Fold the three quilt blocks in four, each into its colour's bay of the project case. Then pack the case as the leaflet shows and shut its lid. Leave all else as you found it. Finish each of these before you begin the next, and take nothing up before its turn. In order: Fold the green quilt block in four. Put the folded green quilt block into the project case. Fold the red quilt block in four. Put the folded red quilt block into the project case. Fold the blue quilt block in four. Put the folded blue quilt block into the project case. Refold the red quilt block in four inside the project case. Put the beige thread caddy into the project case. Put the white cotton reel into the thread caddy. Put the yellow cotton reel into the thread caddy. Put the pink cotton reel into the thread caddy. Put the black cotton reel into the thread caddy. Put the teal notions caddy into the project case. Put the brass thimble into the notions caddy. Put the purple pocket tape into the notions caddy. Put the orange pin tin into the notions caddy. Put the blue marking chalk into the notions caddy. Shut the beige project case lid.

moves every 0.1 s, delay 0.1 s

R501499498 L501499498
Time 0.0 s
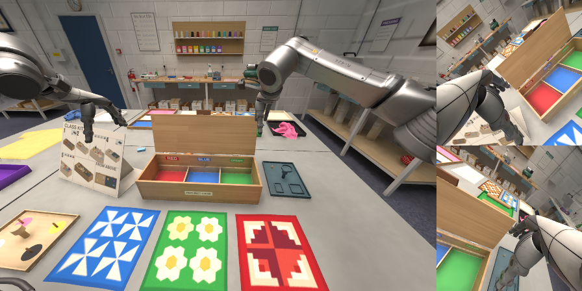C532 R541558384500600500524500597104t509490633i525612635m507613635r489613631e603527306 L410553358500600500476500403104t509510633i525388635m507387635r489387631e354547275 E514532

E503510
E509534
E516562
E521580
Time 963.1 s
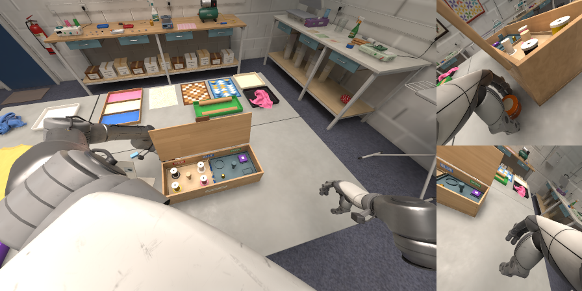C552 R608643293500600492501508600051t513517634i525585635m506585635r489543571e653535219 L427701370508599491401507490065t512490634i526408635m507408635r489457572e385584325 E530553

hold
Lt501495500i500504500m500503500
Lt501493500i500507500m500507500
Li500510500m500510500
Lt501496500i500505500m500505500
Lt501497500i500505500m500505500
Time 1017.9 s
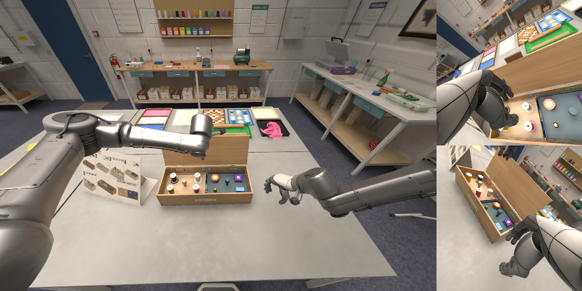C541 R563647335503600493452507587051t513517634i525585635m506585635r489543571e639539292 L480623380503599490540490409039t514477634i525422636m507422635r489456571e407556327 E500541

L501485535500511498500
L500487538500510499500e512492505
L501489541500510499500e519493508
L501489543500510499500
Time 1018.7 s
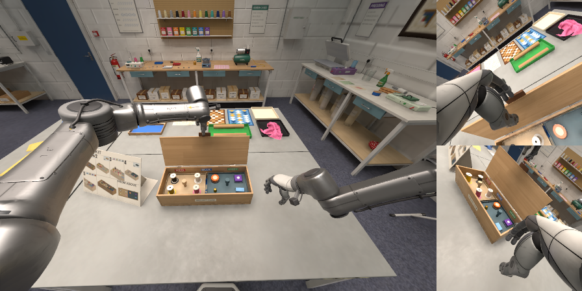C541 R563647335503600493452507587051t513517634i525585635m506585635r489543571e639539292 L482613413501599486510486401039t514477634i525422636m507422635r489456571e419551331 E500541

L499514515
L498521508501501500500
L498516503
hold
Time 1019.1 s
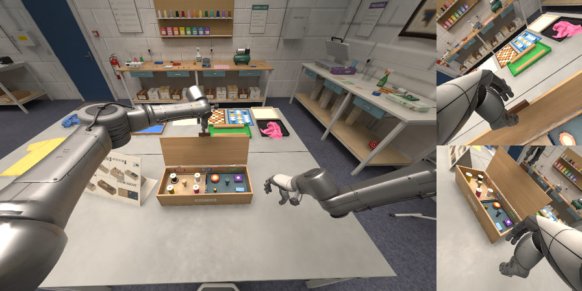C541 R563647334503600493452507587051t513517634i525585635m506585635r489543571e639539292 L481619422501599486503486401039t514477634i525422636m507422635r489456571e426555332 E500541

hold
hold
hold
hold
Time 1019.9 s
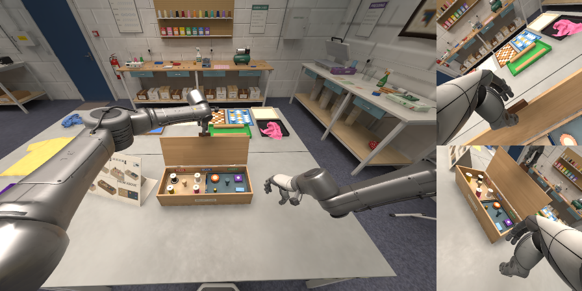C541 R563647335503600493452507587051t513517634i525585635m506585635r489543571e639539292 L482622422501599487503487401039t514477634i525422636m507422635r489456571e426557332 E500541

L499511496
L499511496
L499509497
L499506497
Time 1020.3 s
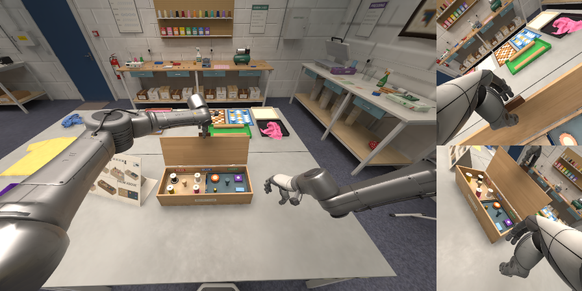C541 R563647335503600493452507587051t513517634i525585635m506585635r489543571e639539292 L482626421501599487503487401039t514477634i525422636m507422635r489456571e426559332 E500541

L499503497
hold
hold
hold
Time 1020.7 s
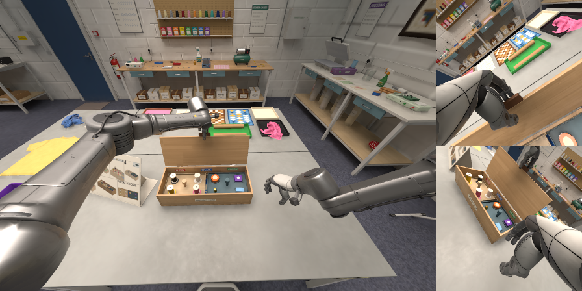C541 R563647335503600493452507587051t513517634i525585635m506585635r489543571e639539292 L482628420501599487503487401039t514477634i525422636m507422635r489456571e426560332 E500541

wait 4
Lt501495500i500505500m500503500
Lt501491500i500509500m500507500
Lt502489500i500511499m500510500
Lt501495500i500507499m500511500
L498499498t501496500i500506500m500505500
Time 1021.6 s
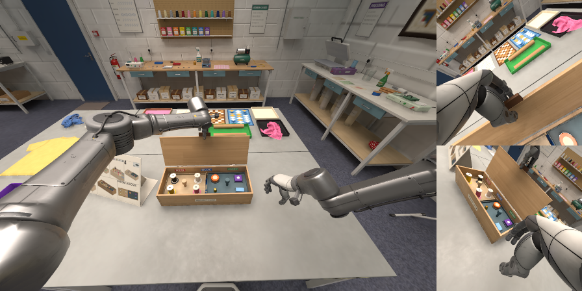C541 R563647335503600493452507587051t513517634i525585635m506585635r489543571e639539292 L482628421501599487503487401023t515469634i525430636m507428635r489456571e426560332 E500541

Li500501500
Lt500495498i500502499m500501499
Lt500499500i500501500m500502500
Lt500499500i500500501m500501500
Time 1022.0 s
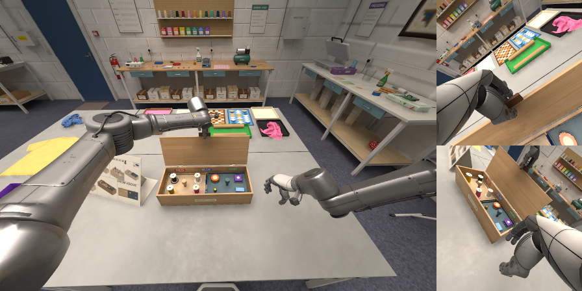C541 R563647335503600493452507587051t513517634i525585635m506585635r489543571e639539292 L482628420501599487503487401012t516463633i525435635m507434635r489456571e426560332 E500541

Lt500496499i500501499m499502499r500500499
Lt500500501i500501500m500501500r500500501
Lt500499500i500501500
Lt500496499i500503500m500502500r500500499
Lt500501500i500499500m500499500r500501500
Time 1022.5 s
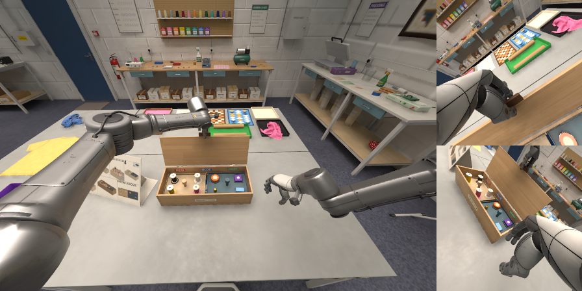C541 R563647335503600493452507587051t513517634i525585635m506585635r489543571e639539292 L482628420501599487503487401010t516462634i525436635m507436635r489456572e426560332 E500541

Li500499500m500499500r500501500
Lr500500501
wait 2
L499497494502500500500
L499496488504500500500
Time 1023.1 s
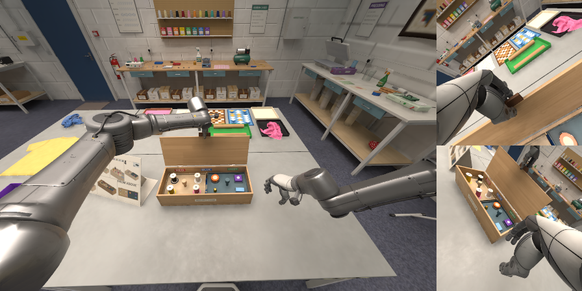C541 R563647335503600493452507587051t513517634i525585635m506585635r489543571e639539292 L482628420501599487503487401011t516463634i525436635m507436635r489457572e426560332 E500541

L499495483505500500500
L499495480506500500500
L500496478506500500500
L500496478506500500500m500501500e485500496
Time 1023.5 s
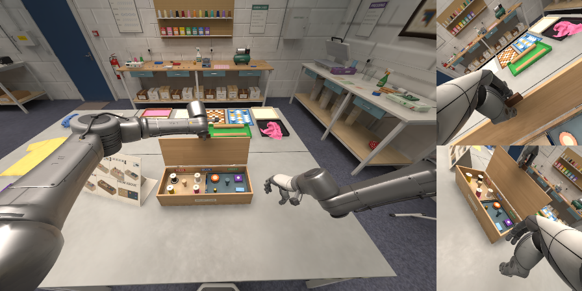C541 R563647334503600493452507587051t513517634i525585635m506585635r489543571e639539292 L482627414500600496504496400012t516463634i526435635m507435635r489457572e418560330 E500541

L499497478506500500500
L500498479506500500500i500501500m500502500
L499500479506500500500
L499500479506500500500t500499500
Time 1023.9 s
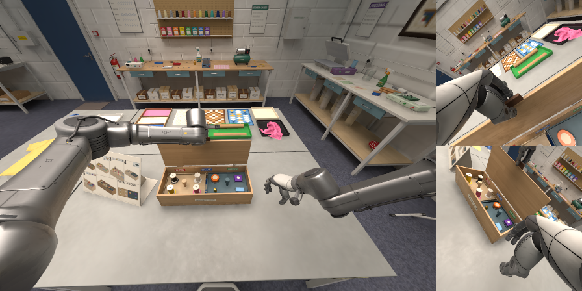C541 R564647335503600493452507587051t513517634i525585635m506585635r489543571e639539292 L482625406500600506504506400012t516464634i526436635m507436635r489457572e410560328 E500541

L499501479506500500500m499501500
L499502479506501500500
L499502479506500500500e491507495
L500503479506500500500m500499500e494508496
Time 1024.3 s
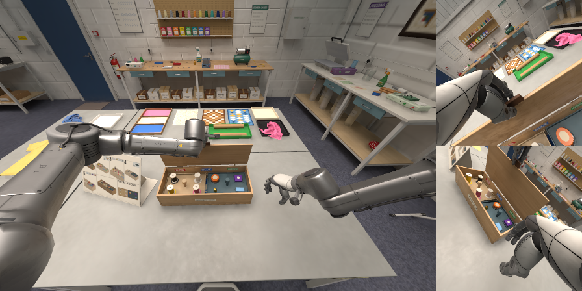C541 R564647335503600493452507587051t513517634i525585635m506585635r489543571e639539292 L482626398500599515503515401010t516463634i526436635m506437636r489457572e404564325 E500541

L500503480506500500500e495509496
L500504481506500500500m501499500e496510496
L500504484505500500500
L499503488504500500500
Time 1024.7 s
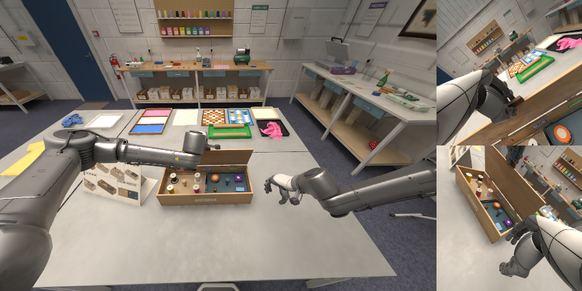C541 R564647335503600493452507587051t513517634i525585635m506585635r489543571e639539292 L483628390500597525504525403011t516463634i526436635m507436636r489457572e401567323 E500541

L499502492
hold
hold
hold
hold
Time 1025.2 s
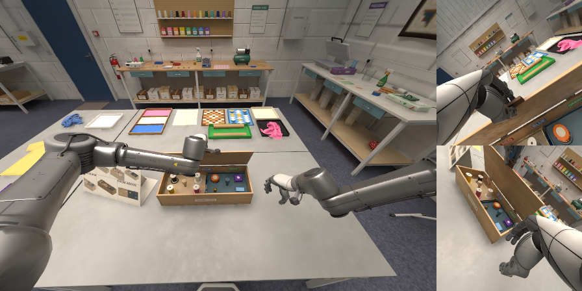C541 R564647335503600493452507587051t513517634i525585635m506585635r489543571e639539292 L483628388500596527504527404011t516463634i526436635m507436636r489457572e400569322 E500541

hold
L499502494502500500500
L499504488505500500500
L500507482507500500500
L500509478507500500500e499513496
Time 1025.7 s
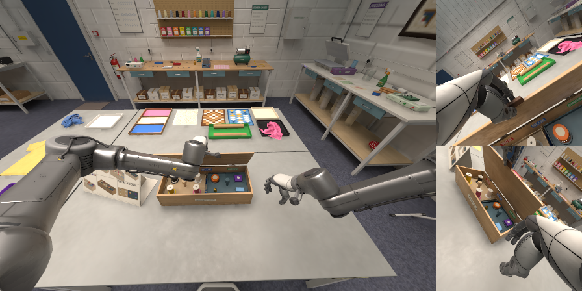C541 R563647335503600493452507587051t513517634i525585635m506585635r489543571e639539292 L483630385499595531504531405011t516463634i526436635m507436636r489457572e399571321 E500541

L500510477508500500500e499515495
L499511478508500501500
L499511479508500501500
L500512480508500500500
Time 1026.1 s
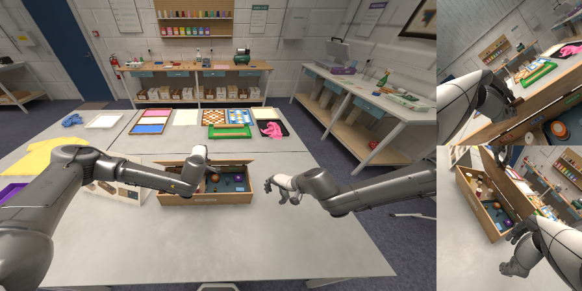C541 R564647335503600493452507587051t513517634i525585635m506585635r489543571e639539292 L483634376499591542503542409012t516464634i526436635m507436636r489457572e399578319 E500541

L500514481508500500500
L500514481508500500500e504519494
L500514482508500500500e504517495
L500516482507500500500e505518494
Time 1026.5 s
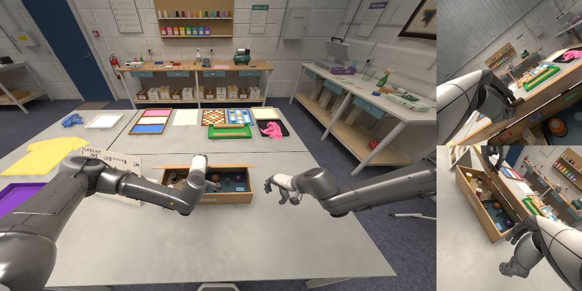C541 R564647335503600493452507587051t513517634i525585635m506585635r489543571e639539292 L483639369499585553503553415012t516464635i526436635m507436636r489457572e399587316 E500541

L500516483507500500500t500498499e505518493
L499517484508500501500t501497499e506519492
L499517485508500500500e506519492
L499519485508500500500e507519492
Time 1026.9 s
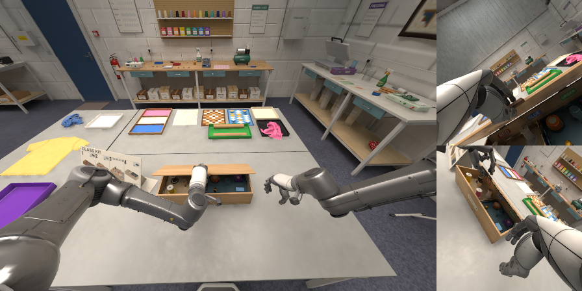C541 R564647335503600493452507587051t513517634i525585635m506585635r489543571e639539292 L483647362498578562503562422012t516464634i526436635m507436636r489457572e401595312 E500541

L499519486508500500500e507518492
L499518487508500500500t501497500e508518492
L499519488508500500500t501496500e508518492
L499520489508500500500e509517492
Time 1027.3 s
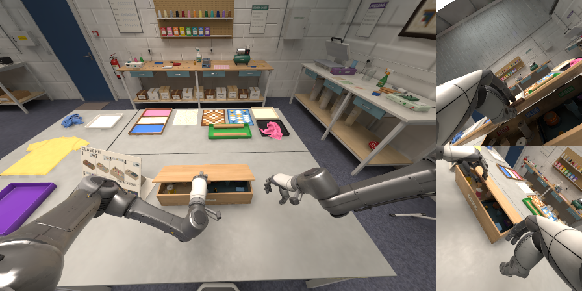C541 R564647335503600493452507587051t513517634i525585635m506585635r489543571e639539292 L483655357498570571503571430012t516464635i526436635m507436636r489457572e404603309 E500541

L499521490507500500500t501496499
L500521491507500500500
L500521492508500501500
L500520493508500500500
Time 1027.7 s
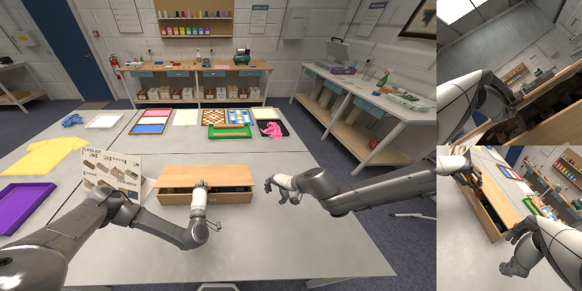C541 R564647335503600493452507587051t513517634i525585635m506585635r489543571e639539292 L484664354498562579502579438011t516463635i526436635m507436636r489457572e408611305 E500541

L500517494506500500500e507518485
L499513495504500500500e504516486
L499507497e502508492
L499501499501500500500
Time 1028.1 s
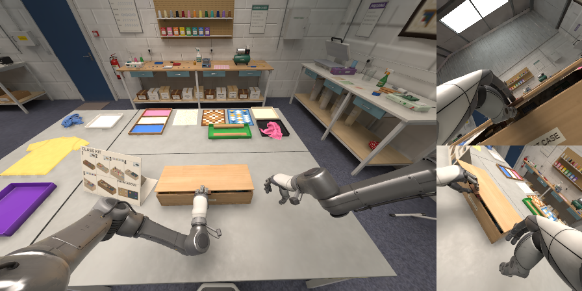C541 R563647335503600493452507587051t513517634i525585635m506585635r489543571e639539292 L484671352498555584502584445011t516463634i526436635m507436636r489457572e411619299 E500541

hold
hold
L499500499501500500500
L499502498
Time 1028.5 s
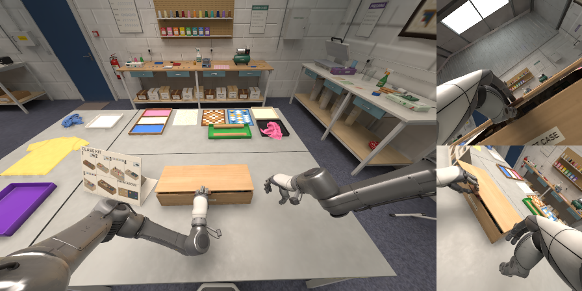C541 R564647335503600493452507587051t513517634i525585635m506585635r489543571e639539292 L484671352498554584502584446011t516463634i526436635m507436636r489457572e412619298 E500541

L499505498502500500500t500498499
L499506498502500500500
L499506498502500500500
L499505498502500500500
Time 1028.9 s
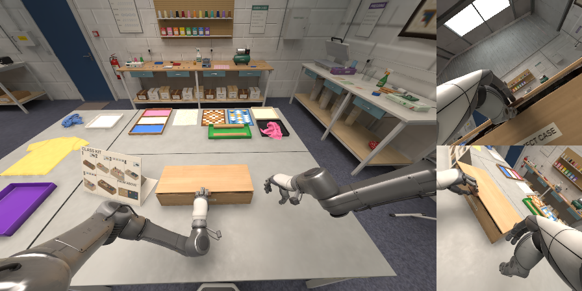C541 R563647335503600493452507587051t513517634i525585635m506585635r489543571e639539292 L484673352497552585502585448011t516463634i526436635m507436636r489457572e413621297 E500541

L499505498503500500500
L500506498
L500506498502500500500
L499506498502500500500
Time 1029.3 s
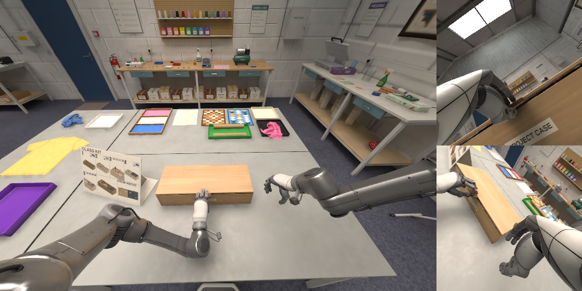C541 R563647335503600493452507587051t513517634i525585635m506585635r489543571e639539292 L484676352497549587502587451012t516464634i526436635m507436636r489457572e415623295 E500541

L499504498502500500500t501497499e502508492
L499503498e500508491
L499501498501500499500e500504494
hold
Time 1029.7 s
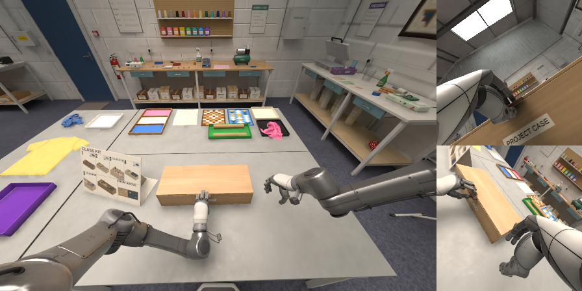C541 R563647335503600493452507587051t513517634i525585635m506585635r489543571e639539292 L484678352497547588502588453011t516462634i526436636m507435636r489457572e416626292 E500541

hold
Lt500498500
Lt500501500i500498500m500498500
Lt499505500i500493499m500494499
L499500498t498510500i500490500m500491500
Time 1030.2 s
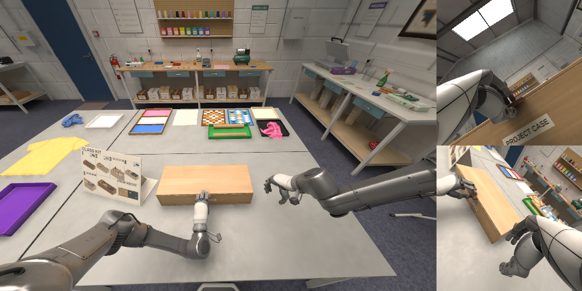C541 R563647335503600493452507587051t513517634i525585635m506585635r489543571e639539293 L484678352498546589502589454013t516463634i526435635m507434636r489457572e416626292 E500541

Lt498512500i500489500m500490500
Lt498512500i500490500m500490500
Lt498511500i500490500m500490500
Lt498511500i500490500m500489500
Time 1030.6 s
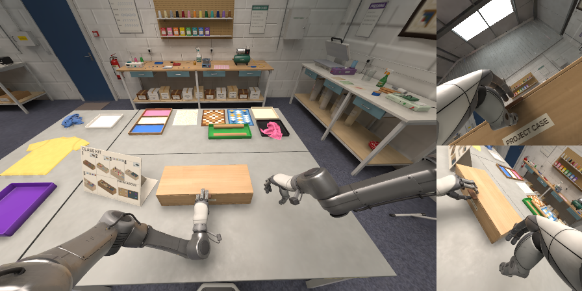C541 R563647335503600493452507587051t513517634i525585635m506585635r489543571e639539293 L484678351498546589502589454040t514477634i526421635m507421635r489457572e416627292 E500541

Lt499508500i500492500m500492500
hold
hold
Lt500501500
hold
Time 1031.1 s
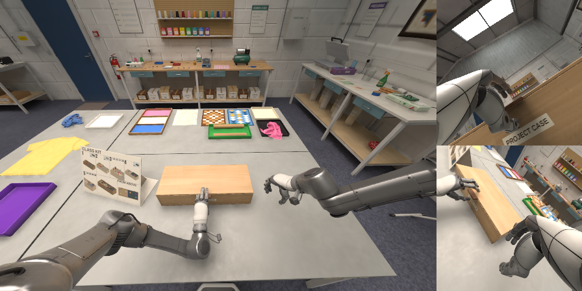C541 R563647335503600493452507587051t513517634i525585635m506585635r489543571e639539293 L484678351498547588502589454059t512487634i526412635m507412635r489457572e416627292 E500541

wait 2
L499499498
L499499496
L499499494
L499499492
L499499488
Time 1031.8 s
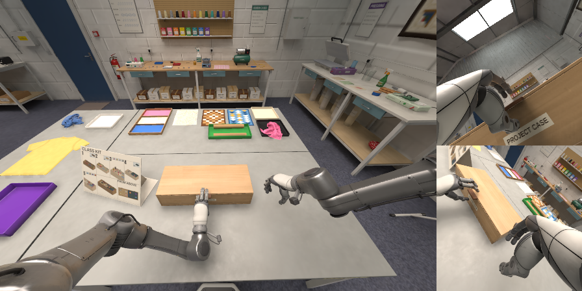C541 R563647335503600493452507587051t513517634i525585635m506585635r489543571e639539293 L484678350498547588502588453059t512487634i526412635m507412635r489457572e416627291 E500541

L500499481e496507490
L500499475e494511482
L500499474500500500500e493511478
L500498476499500500500e492509479
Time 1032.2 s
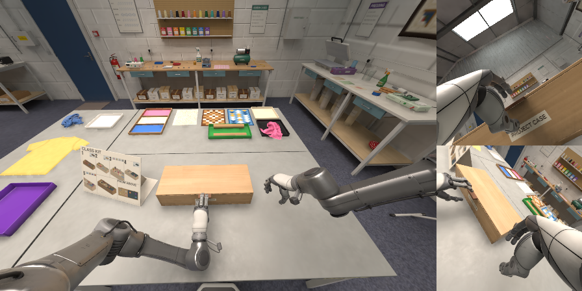C541 R563647335503600493452507587051t513517634i525585635m506585635r489543571e639539292 L484678341497547588502588453059t512487634i526411635m507412635r489457572e414629286 E500541

L500496479496500500500e490505486
L499492481493500500500e488500492
L499487482492500500500e485499490
L500482483492500499500e484500487
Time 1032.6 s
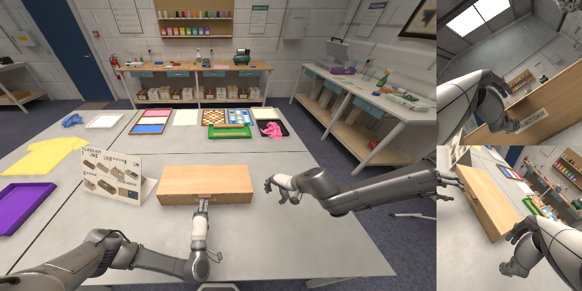C541 R564647335503600493452507587051t513517634i525585635m506585635r489543571e639539293 L484676333497554584502584446059t512487634i526412635m507412635r489457572e410632280 E500541

L500478484492500499500e485499490
L499474485493500500500e487496496
L499470487493500500500e488494500
L500469489493500500500e489497495
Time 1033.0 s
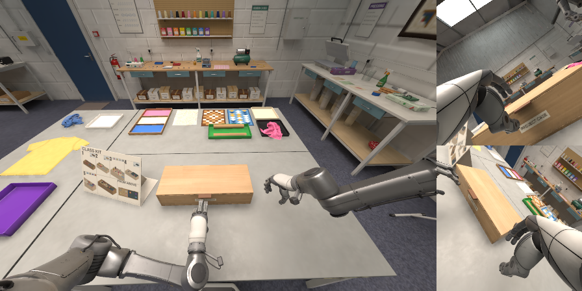C541 R564647335503600493452507587051t513517634i525585635m506585635r489543571e639539293 L485667326498564577502577436059t512487634i526412635m507412635r489457572e403631276 E500541

L500472492494500500500e491501489
L499478494496500499500e494501492
L498487497498500499500e497500498
hold
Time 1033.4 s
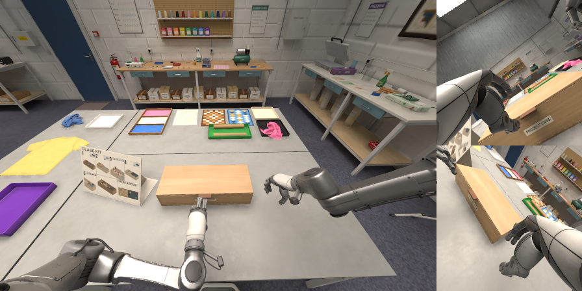C541 R563647335503600493452507587051t513517634i525585635m506585635r489543571e639539293 L485656323498571571503571429059t512487634i526411635m507412635r489457572e400631273 E500541

hold
hold
hold
hold
hold
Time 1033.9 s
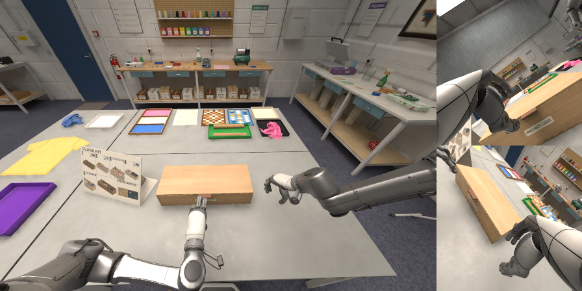C541 R564647335503600493452507587051t513517634i525585635m506585635r489543571e639539293 L485656323498571571503571430059t512487634i526411635m507412635r489457572e399631273 E500541

L500500499
hold
hold
hold
hold
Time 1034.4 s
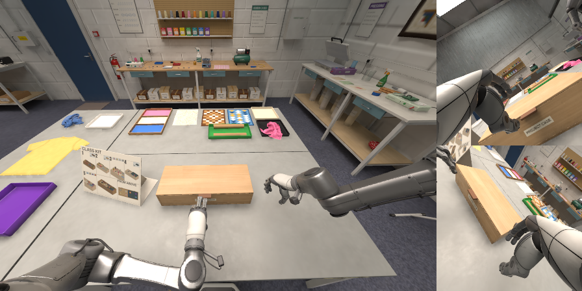C541 R564647335503600493452507587051t513517634i525585635m506585635r489543571e639539293 L485656323498571571503571430059t512487634i526411635m507412635r489457572e400631273 E500541

hold
hold
hold
hold
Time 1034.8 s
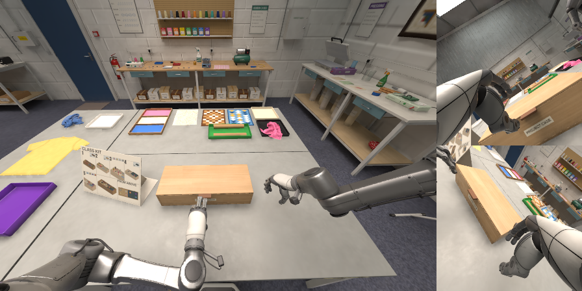C541 R564647335503600493452507587051t513517634i525585635m506585635r489543571e639539293 L485656323498571571503571430059t512487634i526411635m507412635r489457572e400631273 E500541

hold
hold
hold
hold
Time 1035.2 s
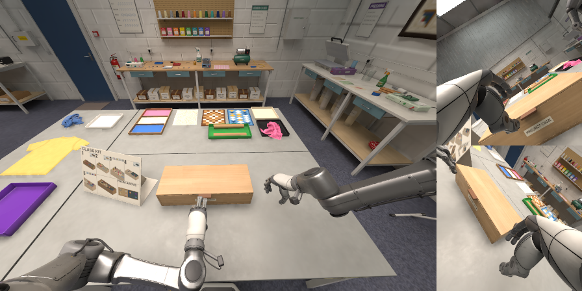C541 R564647335503600493452507587051t513517634i525585635m506585635r489543571e639539293 L485656323498571571503571430059t512487634i526411635m507412635r489457572e400631273 E500541

done
